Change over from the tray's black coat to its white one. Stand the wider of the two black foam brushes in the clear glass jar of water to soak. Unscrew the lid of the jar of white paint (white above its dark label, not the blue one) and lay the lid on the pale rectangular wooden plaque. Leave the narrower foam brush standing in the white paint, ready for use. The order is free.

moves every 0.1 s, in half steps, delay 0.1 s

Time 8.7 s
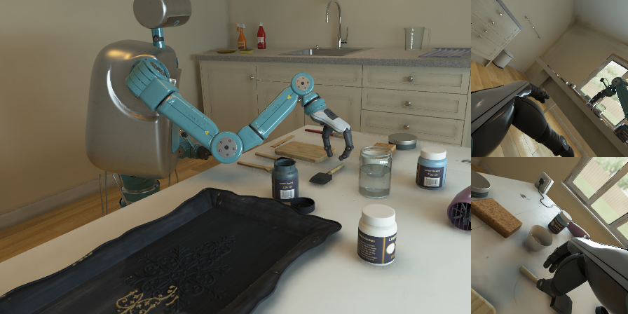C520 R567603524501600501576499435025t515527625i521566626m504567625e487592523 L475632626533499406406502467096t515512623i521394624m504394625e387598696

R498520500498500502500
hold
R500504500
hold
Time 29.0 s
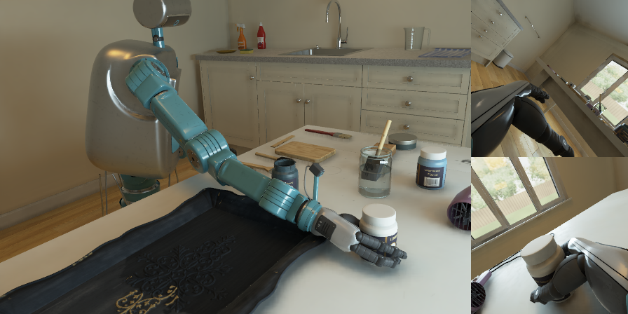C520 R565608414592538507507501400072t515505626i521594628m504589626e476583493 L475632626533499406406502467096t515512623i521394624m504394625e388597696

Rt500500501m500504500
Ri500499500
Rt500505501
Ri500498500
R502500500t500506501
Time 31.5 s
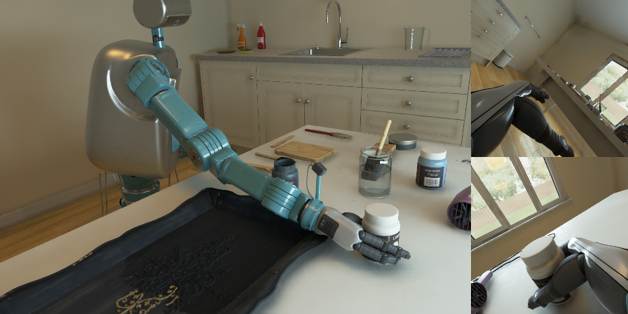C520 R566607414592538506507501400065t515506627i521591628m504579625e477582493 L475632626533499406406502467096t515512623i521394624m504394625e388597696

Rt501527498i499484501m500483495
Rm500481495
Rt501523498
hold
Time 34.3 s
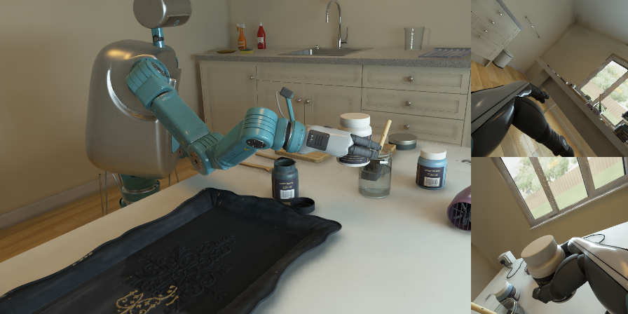C520 R560570454568538562567500426054t515511626i521583628m504578625e477586497 L475632626533499406406502467096t515512623i521394624m504394625e388597696

R490498583502450500500
R492498585502450500500
R492498585500450498500
R493498587500450498500
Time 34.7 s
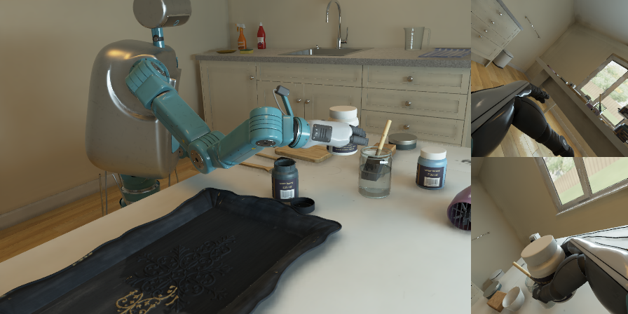C520 R558570473542538582589501454054t515512626i521583628m504578625e479584497 L475632626533499406406502467096t515512623i521394624m504394625e388597696

R493498587502450500500
R495498587502450500500
R495498589500450498500e510488497 L502498500
R493500591500452498500e499492490 L510490501506502498500
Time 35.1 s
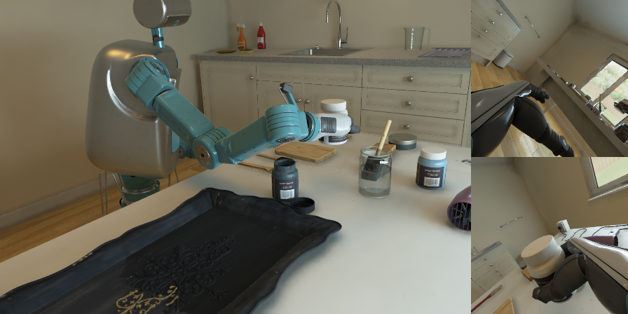C520 R555570492511537592599501488054t515512626i521583628m504578625e482581498 L475632626533499406406502467096t515512623i521394624m504394625e388598696

R491500591500456500500e497492490 L522476500512502497500t500498501i500502501m500503500
R489498595502460500500e498498498 L542456501522504494500t500492501i500508501m500508500
R488498601502464500500e498508504 L560440501529506492500t500496501i500505501m500501500
R486500607502470500500t502520499e502520520 L578422502539508489500t500484503i500510502m500506500
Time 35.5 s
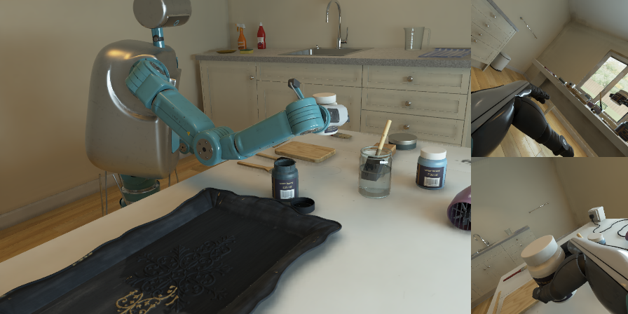C520 R552570512482538591598500520054t515512626i521583628m504578625e482582497 L482626626531509405405508470092t515507624i521400626m504399625e391597700

R482500612502474500500e507526536 L590410501545510487500t500496500i500503500
R483498616502476500500e509526541 L594404501547510486500i500503500
R483498616502476500500e506520532 L592406501545510487500t500498500i500501500m500502500
R484498608502478500500e506516530 L588414499541510489500t500481501i500512501m500507500
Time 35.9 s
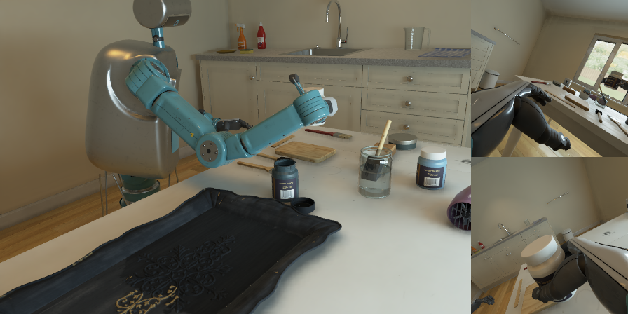C520 R548570536464538585592501538054t515511626i521583628m504578625e483587505 L501608626526537411405525483082t515501625i521405626m504403625e413597712

R484498600502480500500 L582420498539512491500t500498500i500500499m500501500e644462543
R485498593502480500500 L578426496534514493500t500493500i500504500m500503500
R485498587500482500500 L576430494530516498500t500512498i500493499m500498500
R486498585500482500500 L578432492528518500500
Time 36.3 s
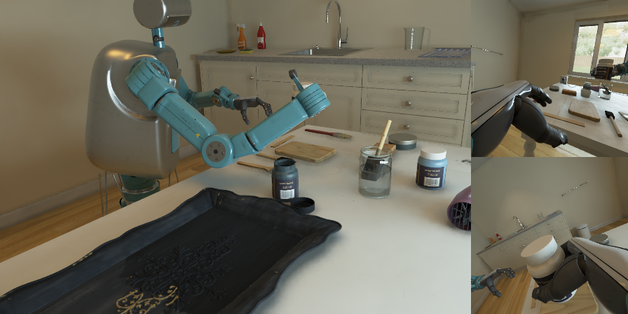C520 R544570554453537580586500551054t515511626i521583628m504578625e485589511 L516594625522556420406533498070t515493626i521409626m504406625e436590718

R485498591500482500500 L581430490528522500500
R483498598500480500500 L585428487528524502500
R483504598502480500500 L583426484528528500500t500501500
R485512595502480500500 L577428480528534498500
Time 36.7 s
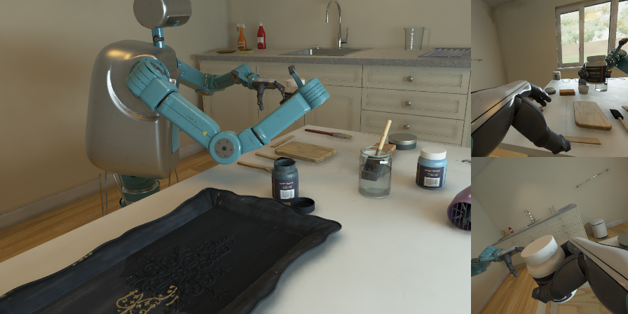C520 R541570573442537572578501562054t515511626i521583628m504578625e489589520 L532581624510572431407531519081t515501624i521405626m504405625e462574717

R487528587500482498500e509500533 L560438475526540494500
R488544573500484498500e504500520 L542452473523548490500
R492556553500488500500e498504506 L524464468521554488500
R495560537500492500500e494506506 L513472465519558487500
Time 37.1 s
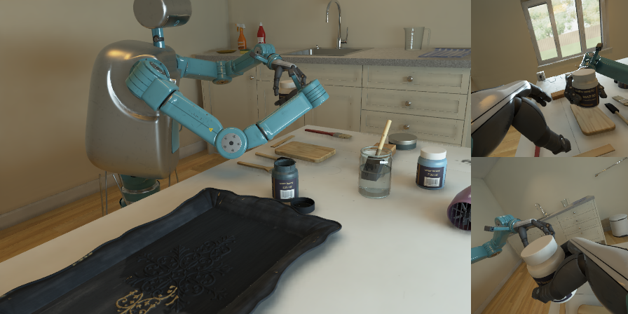C520 R537577593432537563568500574054t515511626i521583628m504578625e491590529 L545568618493585448421527555082t515502624i521405626m504405625e484560703

R498550522500496500500 L507478465519558485500
R497534514500496500500 L505478465519558483500
R498518506 L501482464519558483500
R500508502 L497484462517558483500
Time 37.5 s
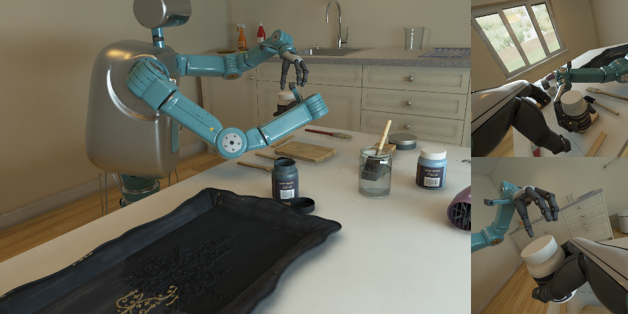C520 R536587598429536560565500576054t515511626i521583628m504578625e490591531 L547563612483592465455524586082t515502624i521405626m504405625e494552687

L491488461517558481500
L485492459516558479500
Ri500494500m500484496 L481494457518558479500
R500498498 L477494456518558479500
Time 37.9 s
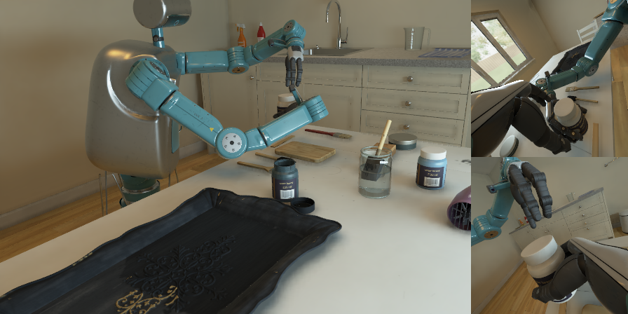C520 R537588598429537560565500576054t515511626i521583628m504578625e490591531 L544561604486598484499516599082t515502624i521405626m504405625e499543669

L479494459514554479500
L481496465513546481500
L486498475511534485500e498470454
L491498483507524491500e494470472
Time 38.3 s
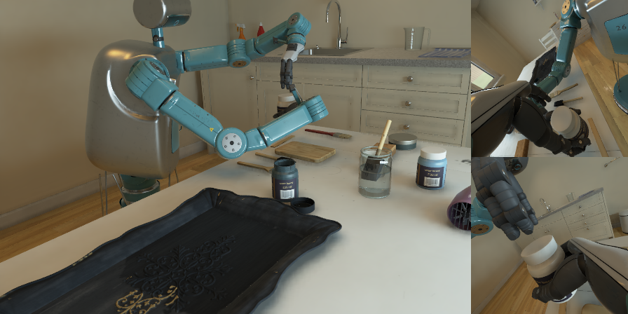C520 R536587598429537560565500576054t515511626i521583628m504578626e490591531 L540560596497600497536504593082t515502624i521405626m504405625e500536655

L495500490504514496500
L498500496
hold
hold
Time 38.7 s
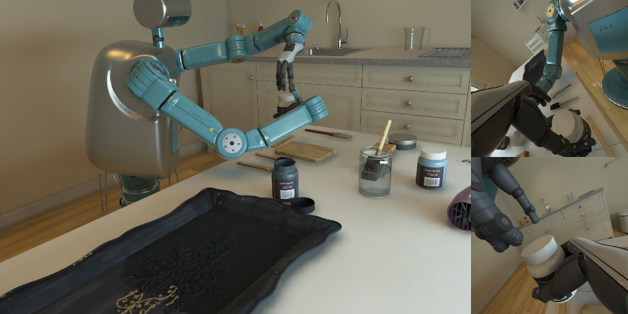C520 R536587598429537560565500576054t515511626i521583628m504578626e490591531 L539560595500600500544500590082t515502624i521405626m504405625e499534653

hold
L500506500
L500516500t500496500i500502500m500503500
L500526500i500501500m500501500e501508514
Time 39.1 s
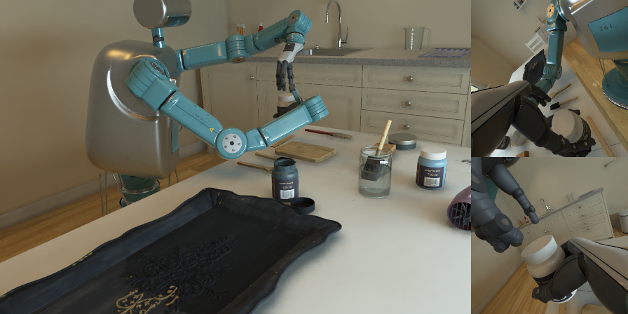C520 R536587598429537560565500576054t515511626i521583628m504578626e490591531 L539561595499600500544500590082t515502624i521405626m504405625e499535654

L500534500t500486501i500508501m500505500e501506516
L502536502t500499500i500503500m500502500
L500534502t500492500i500505500m500504500
L500526500t500505499i500498499m500499500
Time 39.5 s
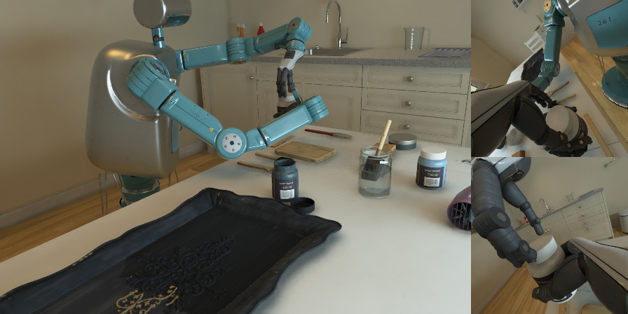C520 R536587598429537560565500576054t515511626i521583628m504578626e490591531 L540568595499600500544500590069t515494625i521411626m504409625e500537656

L500516500t500504500m500499500
Lm500499500
Rt500520499
Lt500497500i500503500m500503500
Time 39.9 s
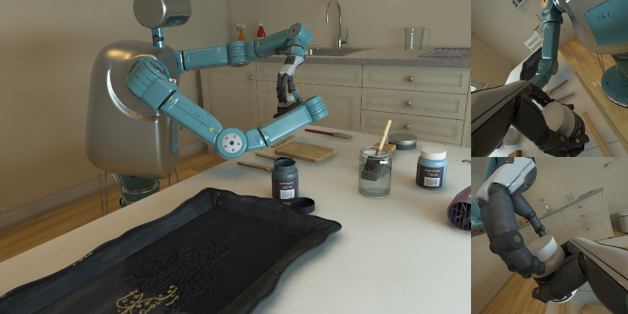C520 R536587598429537560565500576054t515511626i521583628m504578626e490591531 L540571595499600500544500590073t515497625i521409625m504409625e500539657

L500500500t500496500i500506500m500505500
Lt500496500m500505500
Lt500496500i500506500m500505500
Lt500496500i500505500m500505500
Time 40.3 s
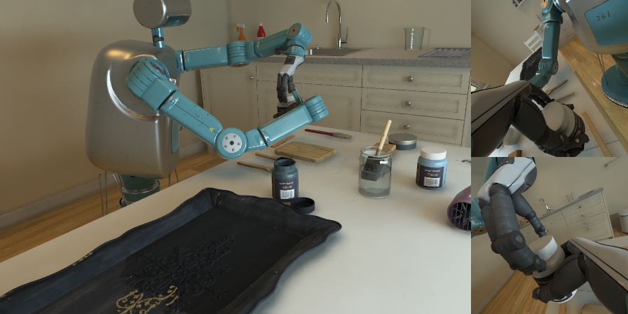C520 R536587598429537560565500576054t515511626i521583628m504578626e490591531 L540571595499600500544500590066t515494625i521414625m504413625e500539657

Lt500496500i500505500m500505500
Lt500496500i500505500m500505500
Lt500496500i500500501m500505500
Lt500501500i500499500m500505500
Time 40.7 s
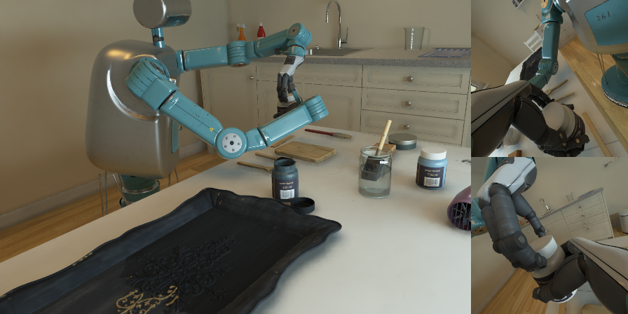C520 R536587598429537560565500576054t515512626i521583628m504578626e490591531 L540571595499600500544500590055t515490625i521419625m504420625e500539657

Lt500495500i500504500m500502500
Lt501481497i500514498m500506498
Lt502467493i499521496m500510497
Lt502465491i499523495m500512497
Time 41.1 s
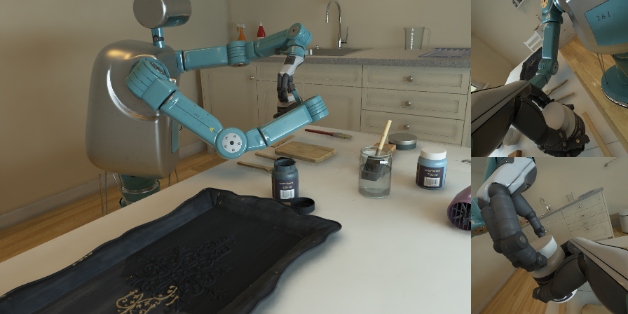C520 R536587598429537560565500576054t515512626i521584628m504578626e490591531 L540571595499600500544500590053t515488625i521420626m504421625e500539657

Lt503464491i499525495m500514497
hold
hold
hold
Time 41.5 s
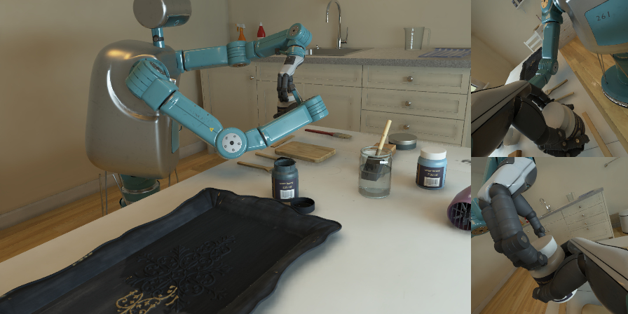C520 R536587598429537560565500576054t515512626i521584628m504578626e490591531 L540571595499600500544500590051t515487625i521420625m504422625e500539657

hold
hold
hold
L500500500500490500500
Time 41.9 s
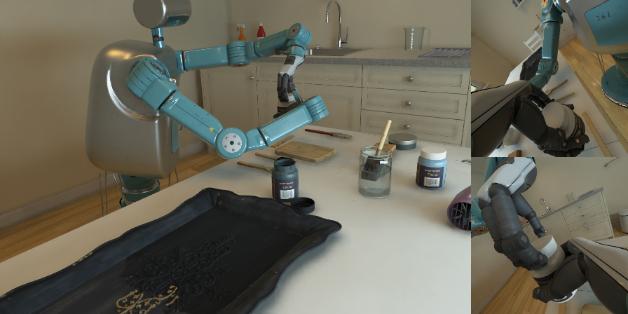C520 R536587598429537560565500576054t515512626i521584628m504578626e490591531 L540571595499600500544500590051t515487625i521421625m504422625e500539657

L500500500500482500500
L500500500500474500500
L500500500500470500500
Rt503520499m500484496 L500500500500466498500
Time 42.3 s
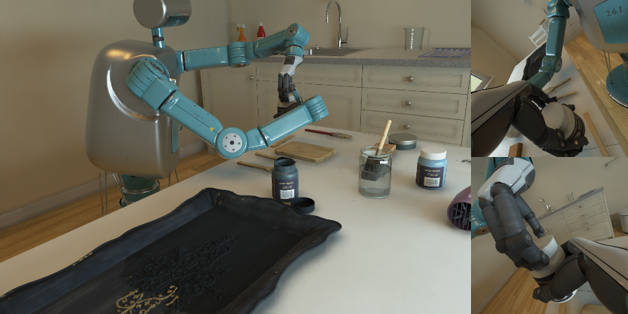C520 R537587598429537560564500577054t513512626i521584628m504578626e490591531 L539571595499600500531500595051t511487624i522421626m504421626e500540663

R500500500500502498500 L502500502500464498500t510464491
L502498502500464500500e497496536
L502498502498464500500t514464491m500515496
Rt505519499i499491501m500487496 L502500502500464500500
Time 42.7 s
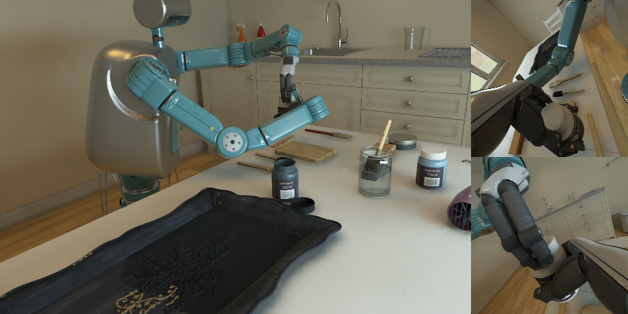C520 R536587598428537559564500577053t513513626i521585628m504576626e490590531 L539571595500600500509500600050t507486624i523422626m505421626e499540671

L502500502500464500500t516464491
L502498502500466500500
Rt506518499i498487500m500490496 L502498504502470500500t517463490
L502500504502478500500
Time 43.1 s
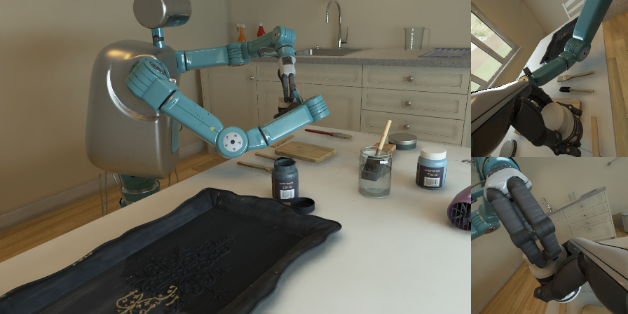C520 R536587598428537559563500578053t513513626i521588628m504574626e490590531 L539571594500600499489501599050t508486624i523422626m505421625e499540674

R502500498 Lt518463490i497524494
hold
hold
L498500500502486502500
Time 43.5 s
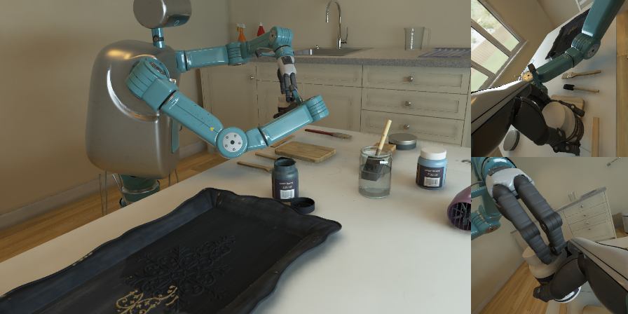C520 R536587598428537559563500577051t515513626i520584628m504574626e490591531 L540571595500600499480501598050t519487625i521421625m504423625e498540676

Rt504519499i500492501m501490497 L498500498502474502500t504463490m500511498e497482510
L498500498502454502500
L496498500502438502500t500463490
L496498500502430500500
